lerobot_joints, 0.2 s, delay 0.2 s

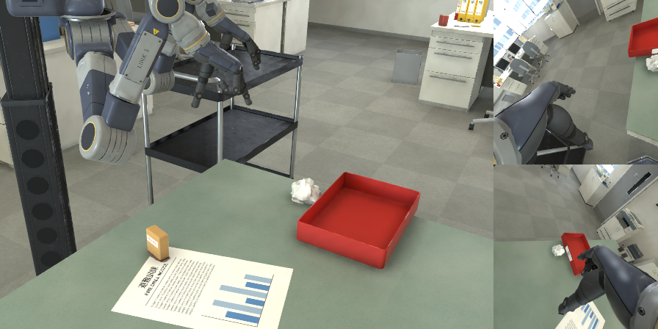R joints 81 63 -29 109 69 -115 -1, 361 -438 283, 0 0 -100, 100 0 0, 71, tips 15 -12 123, 16 105 124, 6 44 79, -10 40 70, -22 39 66. L joints -51 61 6 88 -35 -115 22, 464 -94 267, 0 0 -100, -100 0 0, 96, tips 15 12 123, 21 -106 124, 4 -106 125, -13 -107 122, -28 -104 102. Torso joints 605. Camera 174 -1432 629, 21 87 -44, 97 -22 3
{"right_j1.pos": 80.7, "right_j2.pos": 62.8, "right_j3.pos": -28.9, "right_j4.pos": 109.3, "right_j5.pos": 68.7, "right_j6.pos": -115.4, "right_j7.pos": -0.6, "right_grip.pos": 74, "right_thumb_x.pos": 15.1, "right_thumb_y.pos": -12.2, "right_thumb_z.pos": 123.0, "right_index_x.pos": 15.7, "right_index_y.pos": 104.9, "right_index_z.pos": 124.1, "right_middle_x.pos": 5.9, "right_middle_y.pos": 43.6, "right_middle_z.pos": 79.3, "right_ring_x.pos": -10.2, "right_ring_y.pos": 40.2, "right_ring_z.pos": 69.6, "right_little_x.pos": -21.9, "right_little_y.pos": 38.6, "right_little_z.pos": 65.5, "left_j1.pos": -51.3, "left_j2.pos": 60.6, "left_j3.pos": 6.2, "left_j4.pos": 87.7, "left_j5.pos": -35.3, "left_j6.pos": -115.4, "left_j7.pos": 22.2, "left_grip.pos": 100, "left_thumb_x.pos": 15.0, "left_thumb_y.pos": 12.0, "left_thumb_z.pos": 123.1, "left_index_x.pos": 21.1, "left_index_y.pos": -105.7, "left_index_z.pos": 124.2, "left_middle_x.pos": 4.0, "left_middle_y.pos": -106.2, "left_middle_z.pos": 125.3, "left_ring_x.pos": -12.6, "left_ring_y.pos": -106.9, "left_ring_z.pos": 121.5, "left_little_x.pos": -28.2, "left_little_y.pos": -104.4, "left_little_z.pos": 102.2, "t1.pos": 605.0}

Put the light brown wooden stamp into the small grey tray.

{"right_j1.pos": 88.4, "right_j2.pos": 60.2, "right_j3.pos": -32.4, "right_j4.pos": 112.7, "right_j5.pos": 68.2, "right_j6.pos": -111.8, "right_j7.pos": 0.7, "right_grip.pos": 59, "right_thumb_x.pos": 15.2, "right_thumb_y.pos": 3.0, "right_thumb_z.pos": 127.1, "right_index_x.pos": 15.5, "right_index_y.pos": 90.9, "right_index_z.pos": 128.0, "right_middle_x.pos": 5.9, "right_middle_y.pos": 42.3, "right_middle_z.pos": 73.4, "right_ring_x.pos": -10.1, "right_ring_y.pos": 39.9, "right_ring_z.pos": 64.4, "right_little_x.pos": -20.6, "right_little_y.pos": 38.8, "right_little_z.pos": 59.1, "left_j1.pos": -51.3, "left_j2.pos": 60.5, "left_j3.pos": 6.1, "left_j4.pos": 87.9, "left_j5.pos": -35.3, "left_j6.pos": -115.5, "left_j7.pos": 22.2, "left_grip.pos": 100, "left_thumb_x.pos": 15.0, "left_thumb_y.pos": 12.0, "left_thumb_z.pos": 123.1, "left_index_x.pos": 21.1, "left_index_y.pos": -105.7, "left_index_z.pos": 124.2, "left_middle_x.pos": 4.0, "left_middle_y.pos": -106.2, "left_middle_z.pos": 125.3, "left_ring_x.pos": -12.6, "left_ring_y.pos": -106.9, "left_ring_z.pos": 121.5, "left_little_x.pos": -28.2, "left_little_y.pos": -104.4, "left_little_z.pos": 102.2, "t1.pos": 605.8}
